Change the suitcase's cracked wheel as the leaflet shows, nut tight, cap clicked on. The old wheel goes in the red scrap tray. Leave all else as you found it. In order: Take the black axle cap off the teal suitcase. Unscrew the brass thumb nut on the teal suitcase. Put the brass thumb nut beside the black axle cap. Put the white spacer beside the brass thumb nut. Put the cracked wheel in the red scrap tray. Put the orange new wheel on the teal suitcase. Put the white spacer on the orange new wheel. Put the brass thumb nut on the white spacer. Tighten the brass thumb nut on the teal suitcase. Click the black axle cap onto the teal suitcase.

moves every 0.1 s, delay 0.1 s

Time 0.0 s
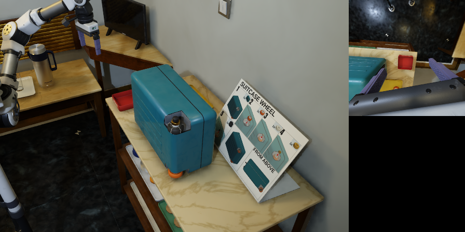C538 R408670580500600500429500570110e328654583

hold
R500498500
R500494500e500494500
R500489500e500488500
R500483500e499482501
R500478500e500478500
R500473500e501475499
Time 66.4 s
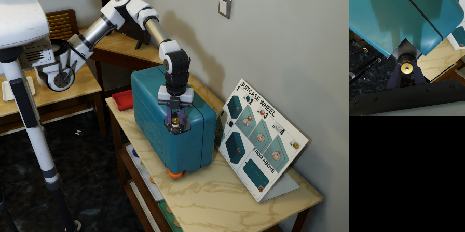C538 R503683472499600500599501488028e457607547

R500498500500500500500e502504502
Re502505503
hold
hold
R500500500500500500516
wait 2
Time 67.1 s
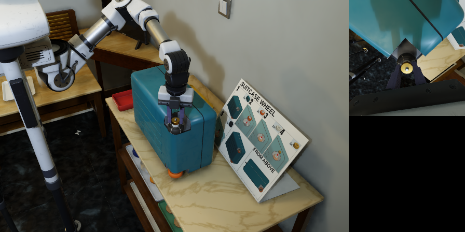C538 R503683472499600500599501488028e458608548

hold
hold
hold
hold
R499500500500513500500
R500500500500537500500
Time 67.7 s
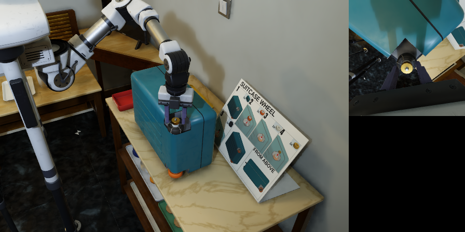C538 R503683472499600500598501483044e458609548

R500500500500557500500
R501500500500564500500
R500500500500565500500
R500500500500565501500
R500501500500565501500
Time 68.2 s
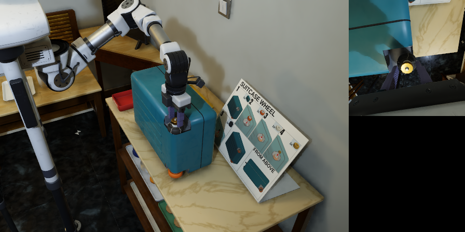C538 R503683472499600501534501406044e463619552

R500501500500565500500
R500500500500565500500
R500500500500565500500
R500500500500565500500
R500501500500566500500
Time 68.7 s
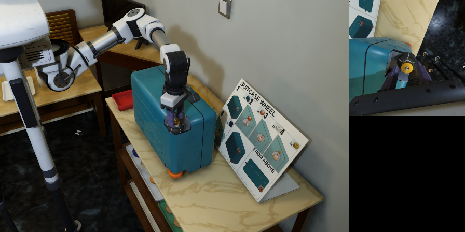C538 R503683472501600501430501428044e466629554

R500500499500566500500
R500500499500565500500
R500500500500551500500
R500500500501528500500
R500500500
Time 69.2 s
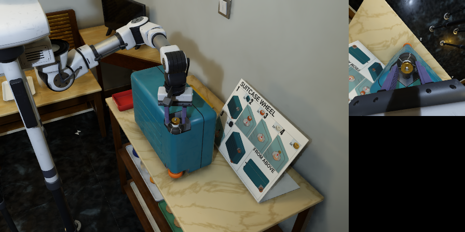C538 R503683472501600500401501511044e468636555

hold
hold
hold
R500500500500500501495
hold
hold
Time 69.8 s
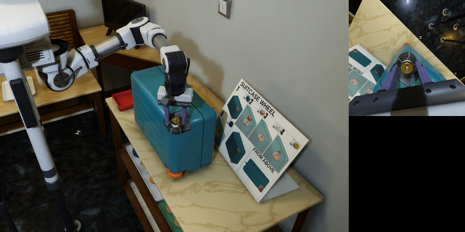C538 R503683472501600501401500512044e468636554

hold
R500500500500500500495
hold
R500500500500500500495
hold
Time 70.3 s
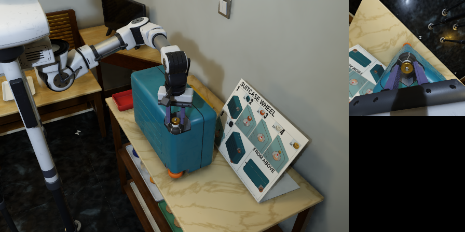C538 R503683472500600501401500512029e468636554

R500500500500500500495
hold
R500500500500500500495
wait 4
R500500500500487499500
R500500500500465499500
R500500500500447499500
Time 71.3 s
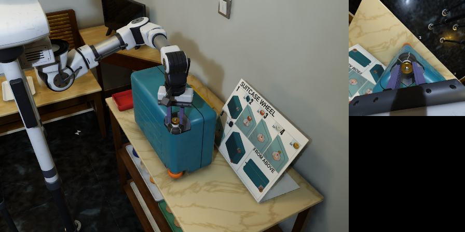C538 R503683472501600501400501492028e468634554

R500500500500440499500
R500500500500439499500
R500500500500439499500
R500500500500440499500
R500500500500440499500
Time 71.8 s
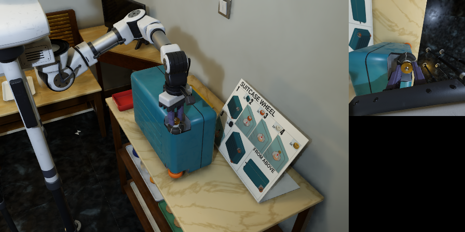C538 R503683472500600501447501415028e465626554

R500500500501439499500
R500500500501439500500
R500500500500439500500
R500500500500439500500
R500500500501439500500
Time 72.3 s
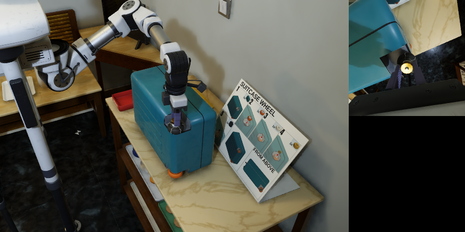C538 R503683472499600501547501412028e461615551

R500500500501439500500
R500500500500439500500
R500500500500452500500
R500500500501474500500
hold
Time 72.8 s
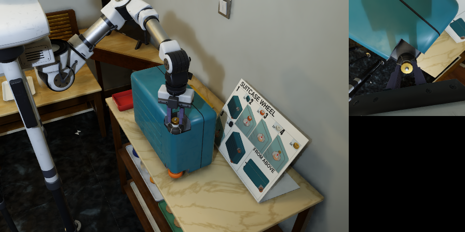C538 R503683472499600500599501485028e457607548

hold
hold
R500498500500500500500e501503502
Re502505503
hold
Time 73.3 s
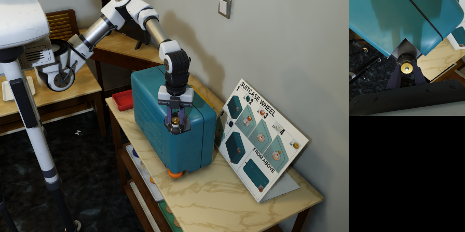C538 R503683472499600500599501488028e458608548

hold
R500500500500500500516
hold
hold
hold
hold
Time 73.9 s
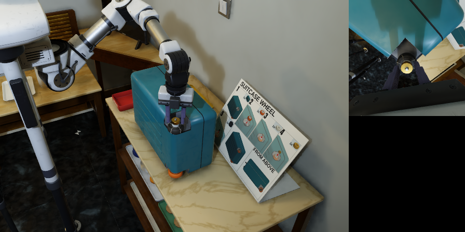C538 R503683472499600500599501488044e458608548

hold
hold
R499500500500513500500
R500500500500537500500
R500500500500557500500
R501500501500564500500
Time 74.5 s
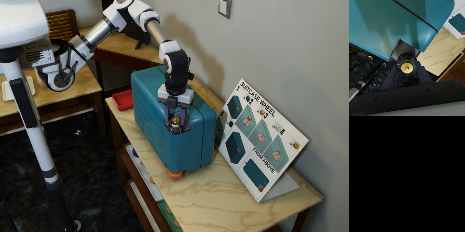C538 R503683472499600501585501448044e460613550

R500500500500565500500
R500500500500565501500
R500500499500565501500
R500501500500565500500
R500501500500565500500
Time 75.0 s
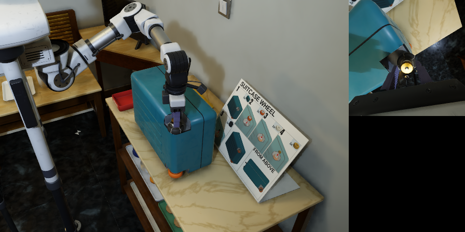C538 R503683472500600501490501400044e464624553

R500500500500565500500
R500500500500565500500
R500500500500566500500
R500500500500566500500
R500500499500565500500
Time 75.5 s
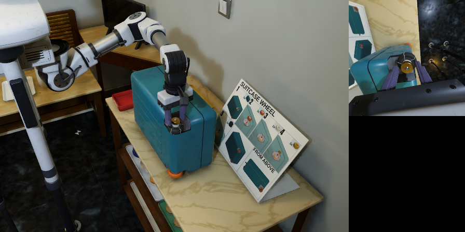C538 R503683472501600501406501466044e467633555

R500501499500551500500
R500501500501528501500
R500500500
R500500500500501500500
hold
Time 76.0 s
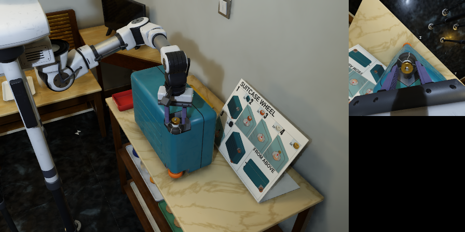C538 R503683472501600501401501512044e468636554

R500500500
hold
hold
R500500500500500500495
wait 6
R500500500500500500495
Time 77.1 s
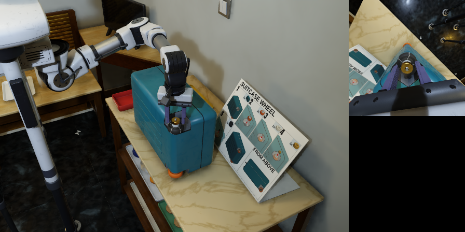C538 R503683472501600500401501512039e468636555

hold
R500500500500500500495
hold
R500500500500500500495
hold
